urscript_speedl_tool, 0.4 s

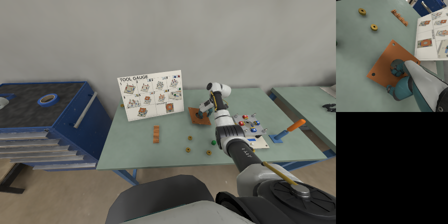R 275 633 515, 26 96 1, -96 26 -4, 14, tips 15 33 123, 23 64 124, 6 60 123, -10 41 58, -21 40 53. Base. Head -12 48. Camera 1502, 0 75 66, 100 0 0

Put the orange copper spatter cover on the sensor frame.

speedl(in_tool([0.000, -0.005, -0.017, 0.00, 0.00, 0.00]), a=5)
rq_move(255)
set_thumb([-0.004, -0.034, 0.020])
set_index([0.003, 0.017, 0.007])
set_middle([0.001, 0.020, 0.011])
set_ring([-0.001, 0.004, -0.005])
set_little([-0.001, 0.004, -0.006])
set_base([0.000, 0.000, 0.000])
set_head([0.00, 0.00])
